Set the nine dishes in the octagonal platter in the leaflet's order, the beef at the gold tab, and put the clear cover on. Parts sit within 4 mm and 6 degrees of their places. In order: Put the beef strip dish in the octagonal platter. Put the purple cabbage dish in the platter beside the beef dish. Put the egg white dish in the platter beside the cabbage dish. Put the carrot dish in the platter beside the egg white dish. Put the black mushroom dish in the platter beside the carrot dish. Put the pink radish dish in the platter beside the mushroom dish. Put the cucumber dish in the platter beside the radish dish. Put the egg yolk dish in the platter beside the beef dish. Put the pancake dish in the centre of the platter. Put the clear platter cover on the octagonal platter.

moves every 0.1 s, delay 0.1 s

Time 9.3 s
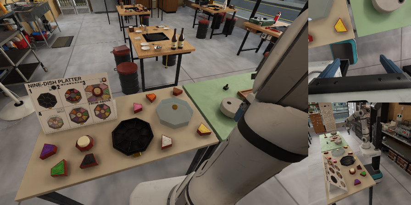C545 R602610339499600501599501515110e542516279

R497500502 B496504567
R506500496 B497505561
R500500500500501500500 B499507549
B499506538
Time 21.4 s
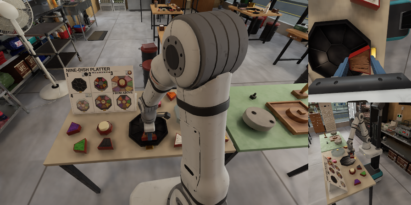C545 R496655348501600500510500400055e520521300

R499509501
R499510501
R500509500
R500507500
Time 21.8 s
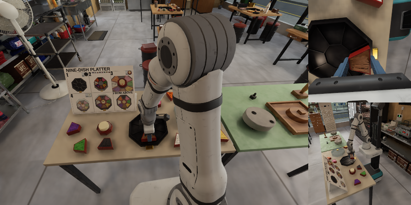C545 R496659348501600500510500400055e518523304

R500505500
hold
hold
hold
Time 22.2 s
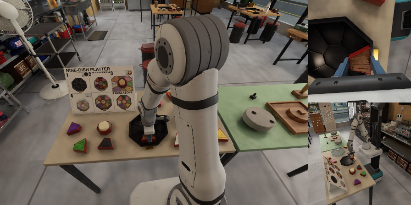C545 R496661348501600500510500400055e517523305

R501501499
R502502499
R502503499
R501503499
hold
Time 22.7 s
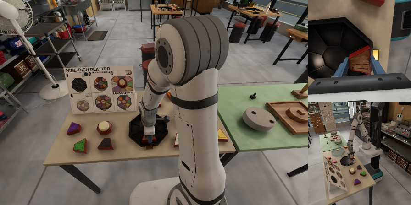C545 R497662348501600500510500400055e517524306

hold
hold
R500501499
R500502499
R500503500
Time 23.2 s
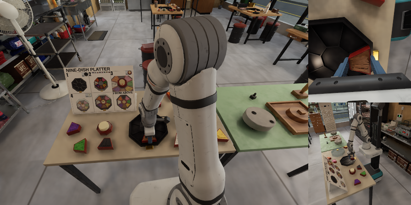C545 R497662348501600500510500400055e517524306

R500503500
R500503500
hold
R500502500
hold
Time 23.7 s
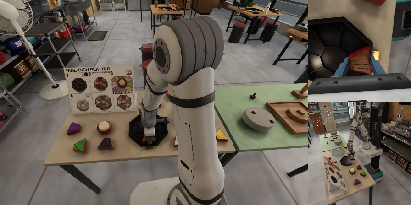C545 R497663348501600500510500400055e516524307

hold
hold
R500502500500500500515
R500502500500500500510
hold
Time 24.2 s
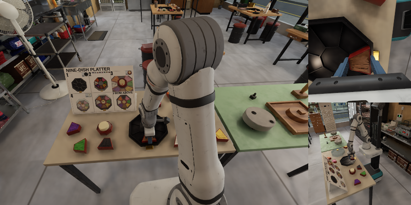C545 R496663348501600500510500400063e516524307

hold
hold
hold
R500495499
R500486500
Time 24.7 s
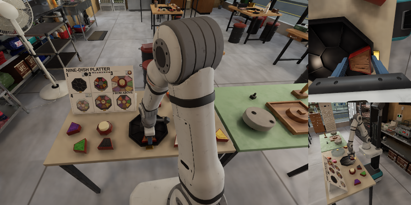C545 R497663348501600500510500400065e517524307

R497474501
R493468502
R479472503500497500500
R465480505500494500500
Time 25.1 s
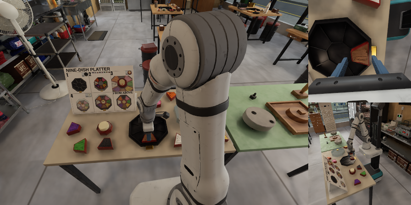C545 R493651349501600501511500401065e519520298

R457490507500490500500
R455495507500486500509
R455499507500484500500
R456500506499483500500
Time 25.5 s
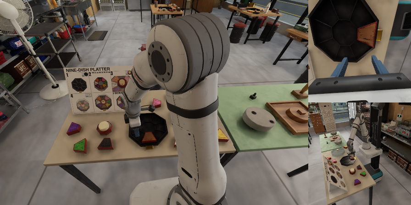C545 R474649351502600501529500404066e512523300

R457501506499482501500
R458501506500482501500
R460501505500482501500
R462501505500482501500
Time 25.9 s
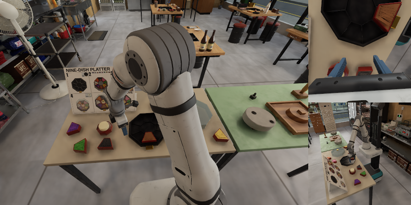C545 R457649354501600501553500415074e503527304

R463501506500483501500
R463500506500483500500
R463500505500482500500
R464500504500482501500
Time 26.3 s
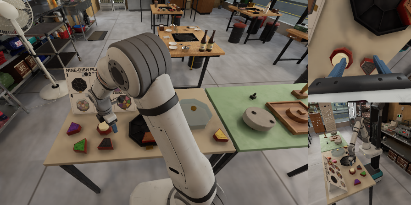C545 R441649356501600501573499431074e494532307

R464500504500482501500
R464499505501482500500
R464499505500482500500
R464499505500483501500
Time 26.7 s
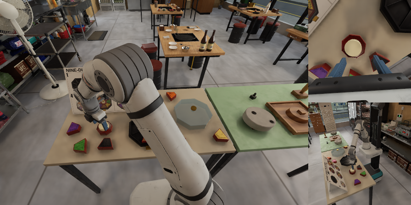C545 R426649358501600501588500452074e485538310

R462500505500483501500
R460500504500482500500
R458500504500482500500
R456500504500483501500
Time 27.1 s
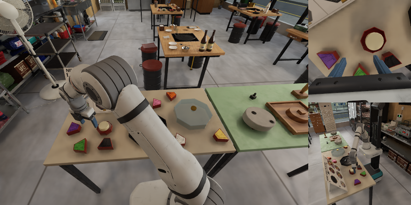C545 R410649359501600501597500476074e476546312

R453499506500483501500
R452499506500484500500
R457503506500487500500
R465507504500491501500
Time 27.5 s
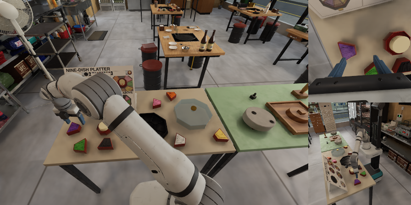C545 R391649362500600501600500498074e464560315

R479513503501495501500
R492515502
R499511500
hold
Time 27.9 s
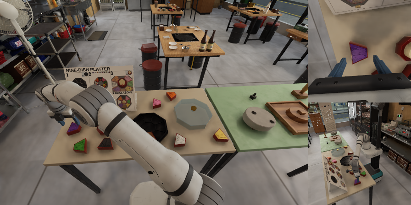C545 R385654363500600501600500503074e460567316

R500500500
hold
R500500500
R500504501
R500507502
